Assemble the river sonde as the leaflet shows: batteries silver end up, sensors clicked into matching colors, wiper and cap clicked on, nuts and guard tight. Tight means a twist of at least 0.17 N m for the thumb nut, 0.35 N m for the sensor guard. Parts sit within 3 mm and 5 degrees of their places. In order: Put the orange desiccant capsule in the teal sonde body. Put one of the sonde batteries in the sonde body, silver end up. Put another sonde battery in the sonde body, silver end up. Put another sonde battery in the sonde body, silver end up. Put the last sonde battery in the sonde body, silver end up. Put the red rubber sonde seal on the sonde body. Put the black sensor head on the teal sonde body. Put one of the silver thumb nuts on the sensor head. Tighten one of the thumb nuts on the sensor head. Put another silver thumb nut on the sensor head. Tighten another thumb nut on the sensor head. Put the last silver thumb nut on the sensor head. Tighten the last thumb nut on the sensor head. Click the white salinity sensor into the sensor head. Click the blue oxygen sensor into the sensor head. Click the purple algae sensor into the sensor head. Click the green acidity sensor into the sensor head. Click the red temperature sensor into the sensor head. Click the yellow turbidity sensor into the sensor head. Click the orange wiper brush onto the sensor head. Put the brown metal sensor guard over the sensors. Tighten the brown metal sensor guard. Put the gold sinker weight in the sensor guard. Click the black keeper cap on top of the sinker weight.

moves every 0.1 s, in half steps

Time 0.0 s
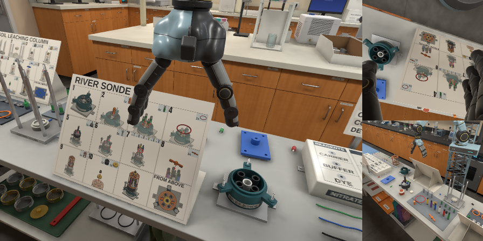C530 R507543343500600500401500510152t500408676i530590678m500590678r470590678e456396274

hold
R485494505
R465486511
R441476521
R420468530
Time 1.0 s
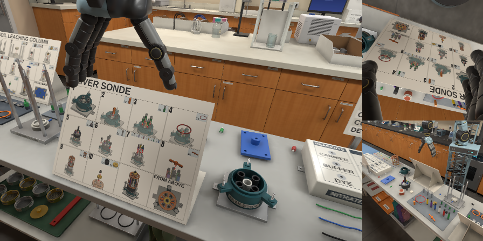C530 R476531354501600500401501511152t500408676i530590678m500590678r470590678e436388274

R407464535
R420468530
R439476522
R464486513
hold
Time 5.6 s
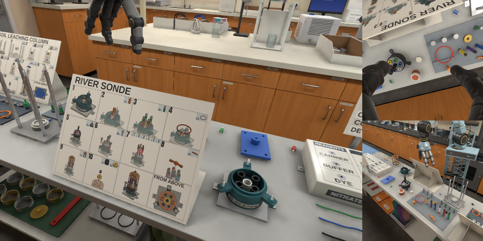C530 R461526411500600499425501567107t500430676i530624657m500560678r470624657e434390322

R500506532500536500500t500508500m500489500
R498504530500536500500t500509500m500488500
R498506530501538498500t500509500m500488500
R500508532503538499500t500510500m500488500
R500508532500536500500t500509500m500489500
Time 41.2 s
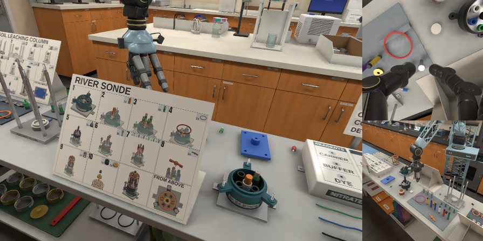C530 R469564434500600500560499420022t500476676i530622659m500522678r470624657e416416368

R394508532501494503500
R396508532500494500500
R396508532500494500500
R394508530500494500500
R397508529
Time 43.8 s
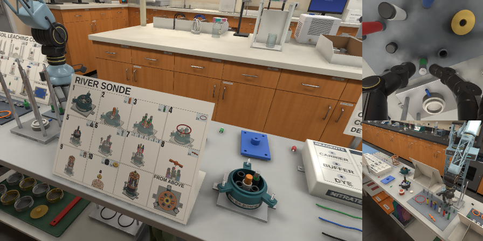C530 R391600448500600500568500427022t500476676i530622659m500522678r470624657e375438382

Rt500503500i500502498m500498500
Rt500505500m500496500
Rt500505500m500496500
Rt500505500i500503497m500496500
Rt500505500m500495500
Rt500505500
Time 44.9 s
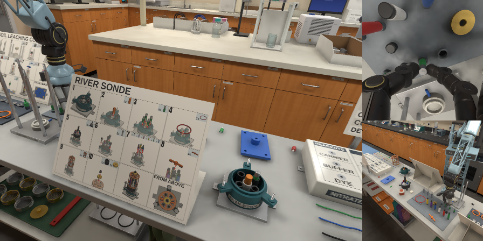C530 R391600448500600500568500427009t500483675i530615666m500515677r470618662e375437382

R500494500i500495503r500492506
R500480500i500496503r500492505e508486492
R500464500i500496503r500492505
R503446499i500495503r500492505
R509434504t500510496i500498501r500492505
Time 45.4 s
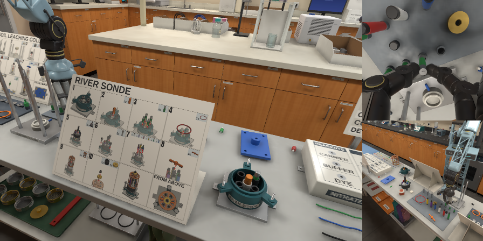C530 R392594448500600500568500427008t500484675i530607671m500515677r470606671e376433379

R526428511r500492505
R547426517i500497501r500493503
R564426524
R574430524i500495503r500497501
R583438515i500494503r500498501
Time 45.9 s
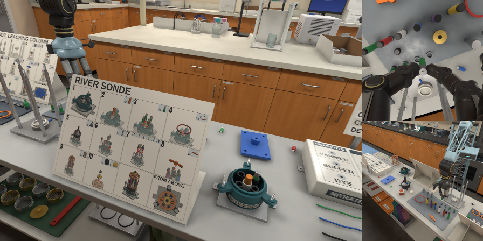C530 R404574453500600500568500427008t500484675i530603673m500515677r470596675e382424373

R592448502498502499500
R600462488498504499500
R605476477500504500500i500497501
R608486469500506500500
R607486467500506500500i500497501
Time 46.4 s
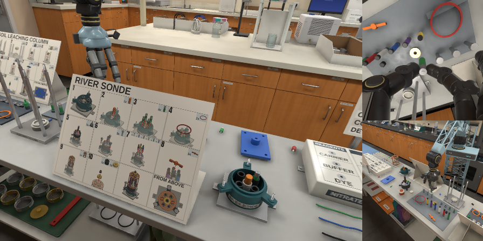C530 R427566450500600500566500425008t500484675i530596676m500515677r470595676e395419370

R605488466500506500500
R606490464500506500500
R606488464498506499500
R606486464498504499500
R605486466500504500500
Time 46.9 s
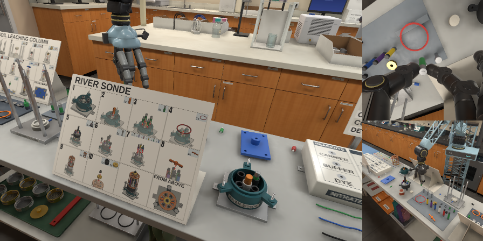C530 R458562440500600499562500421008t500484675i530594676m500515677r470595676e409417368

R608488465500506500500
R607490467501506498500
R605492466501506498500
R604492463500506500500e562504491
R606492459500506500500
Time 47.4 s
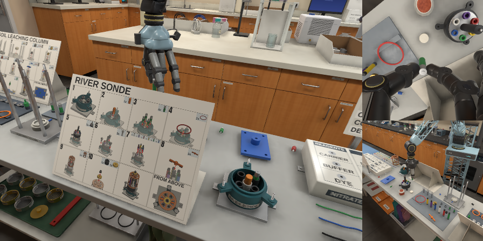C530 R486560431500600500558500418008t500484675i530594676m500515677r470595676e424417366

R606494458500506500500
R601496455500506500500
R598498452500506500500
R598502447501506498500
R595504442501506498500
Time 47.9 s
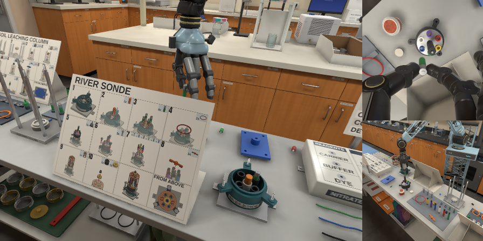C530 R512559418500600500553500415008t500484675i530594676m500515677r470595676e439419363

R594504440501506498500
R593508437500508500500
R591510436500508500500
R591510436500508500500
R591508436501506498500
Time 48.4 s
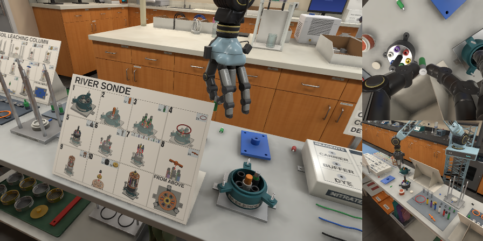C530 R537561402499600500548500412008t500484675i530594676m500515677r470595676e454423359

R591508436501506498500
R590510434498506499500
R587508432498508499500
R575512425500506500500
R549518414501506498500
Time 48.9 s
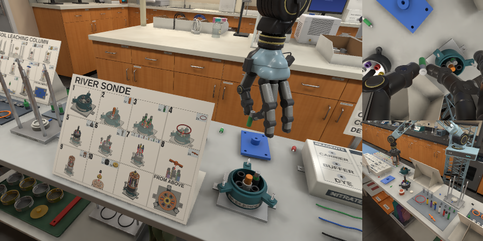C530 R558563386500600499543500410008t500484675i530594676m500515677r470595676e469429354

R517528407501504498500
R479532411
R453532415
R441532417
R443536422
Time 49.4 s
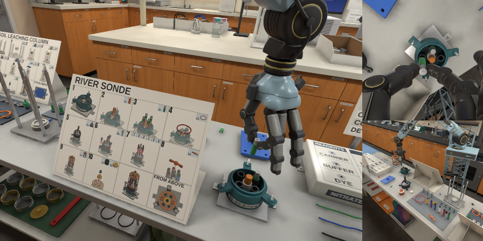C530 R556571363500600500541500409008t500484675i530594676m500515677r470595676e471423345

R454546438
R467550460
R484544482
R496528494
R502512501
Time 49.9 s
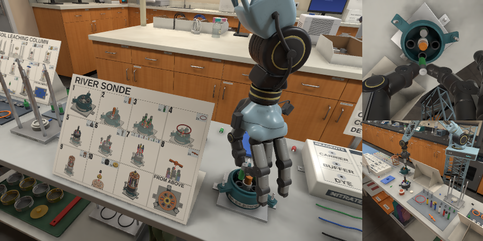C530 R547582352500600500541500409008t500484675i530594676m500515677r470595676e474424343

hold
hold
hold
R498502499
R497506501498500499500
R497510501496500498500
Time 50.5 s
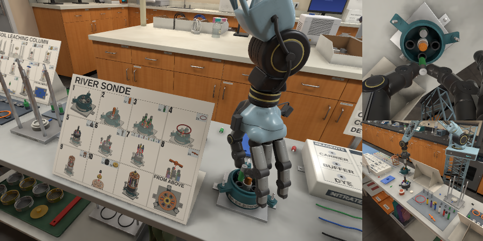C530 R547584352500600500541500409008t500484675i530594676m500515677r470595676e474425344

R499510502496500498500
R499510502496502498500
R500510500
R500510500499500497500
R500510500
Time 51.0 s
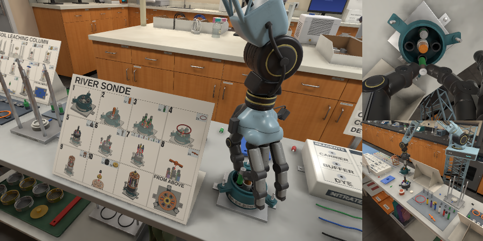C530 R547587352502600497540496409008t500484675i530594676m500515677r470595676e474427347

R498510499
R498510499
R500510500
R500510500
R500512500
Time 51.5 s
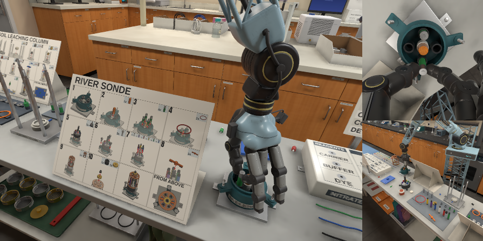C530 R547590352502600497541496409008t500484675i530594676m500515677r470595676e475429347

R500510500
R500510500
R500510500
R500512500
R500510500
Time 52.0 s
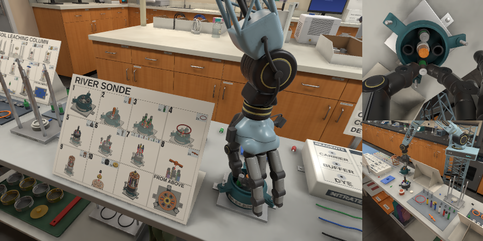C530 R547592352502600497541496409008t500484675i530594676m500515677r470595676e476431348

R498510499
R498510499
R498510499
R500498500
hold
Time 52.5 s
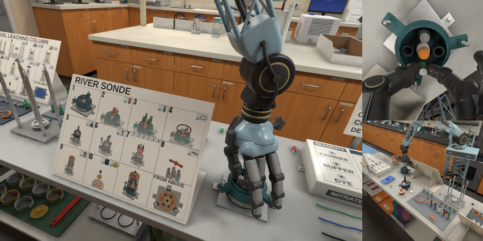C530 R547594352502600497541496409008t500484675i530594676m500515677r470595676e477431348

R500500500
hold
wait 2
R498500499t500506498m500488496
Rt500501499m500497499
Rt500499500m500501500
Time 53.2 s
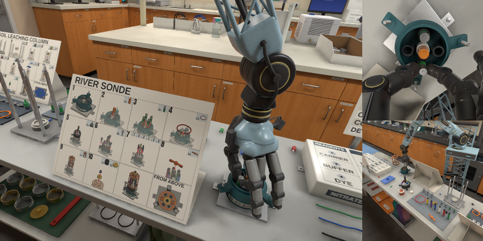C530 R547594352502600497540496409009t500483675i530594676m500516678r470595676e477431348

hold
Rt500499500
Rt500498500m500500499
Rt500495500m500503499
Rt500495500
Rt500494501
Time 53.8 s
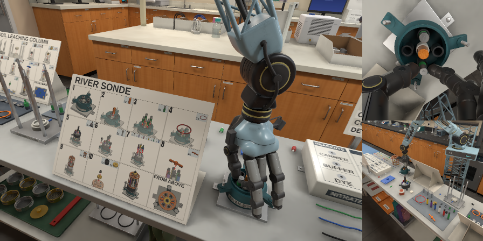C530 R547594352502600497540496409015t500481674i530594676m500520677r470595676e477431348

hold
R497490501501500503500t500494501
R497460501505500504500
R500440500505500504500t500496501i500504498r500504498
R501454498504500502500t500499501i500516492m500500501r500516491
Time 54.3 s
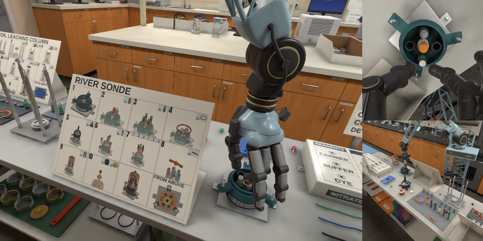C530 R547585352500600499540499408021t500476675i530597675m500520677r470597675e475427345

Ri500520489m500501501r500517491
Ri500519488r500516490
Ri500514490r500514490
R502496505i500510492r500512491
R513484521i500506495r500508493
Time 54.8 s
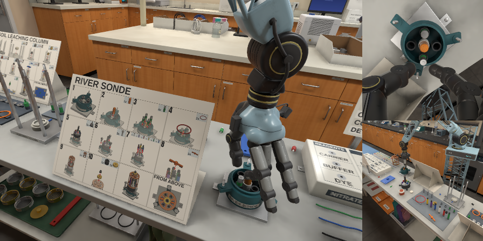C530 R547584353500600500540500409022t500476676i530622659m500521678r470622659e474425344

R524472540i500503497
R535456558r500501499
R541446569i500501499r500505496
R543440579i500504496r500505496
R533442581500498500500
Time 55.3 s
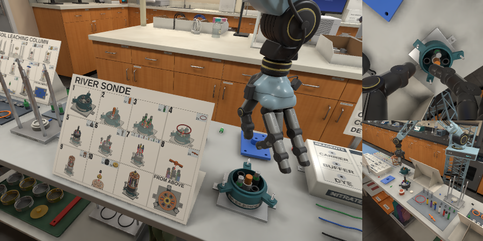C530 R557571370500600500540500409022t500476676i530622659m500521678r470624657e471427349

R509448588500496500500
R482458590500496500500r500501499
R449470587500494500500
R426482580500492500500
R414492572502492501500
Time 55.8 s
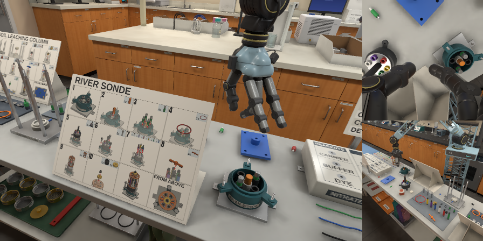C530 R547563392500600499545499411022t500476676i530622659m500521678r470623658e461426357

R409496568502492501500
R410496566500492500500
R407496567500492500500
R409496568500494500500
R408496566500494500500
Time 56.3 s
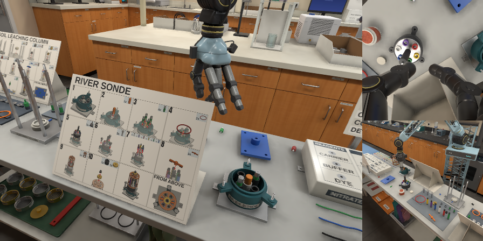C530 R523562409500600500551500414022t500476676i530622659m500521678r470623658e446421362

R406498565500492500500
R404500564499490502500
R402502559499490502500
R400504554500490500500
R397504550500490500500
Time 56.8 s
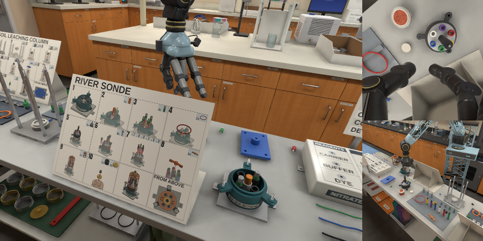C530 R500563424500600499557499418022t500476676i530622659m500521678r470623658e431419367

R398504548502490501500
R397506544502490501500
R396508541500490500500
R392508540499490502500
R392510540499490502500e454500507
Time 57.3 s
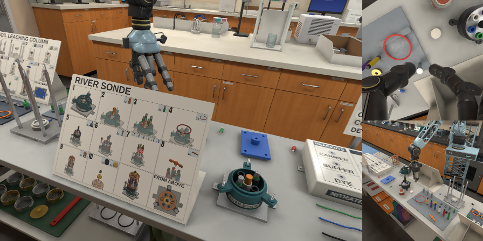C530 R472564435500600500565500424022t500476676i530622659m500521678r470623658e417418369

R395510539500490500500e454500507
R394510541500488500500
R392510542500488500500
R394510541500490500500
R394508541500490500500
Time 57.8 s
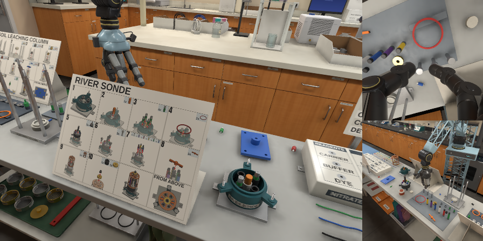C530 R442567447500600499572499431022t500476676i530622659m500521678r470623658e403419372

R394506541501488503500
R394508541501488503500
R395510539500490500500
R393512538500492500500
R395514534500494500500
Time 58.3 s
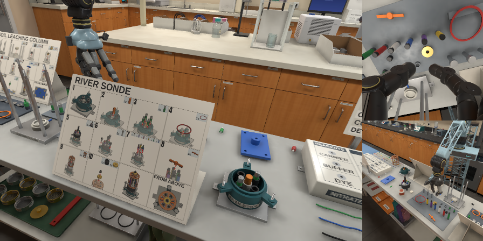C530 R414570457500600499578500438022t500476676i530622659m500521678r470623658e389424374

R400518526
R402522518
R403522514502504501500
R408526507502510501500
R410526504502512501500
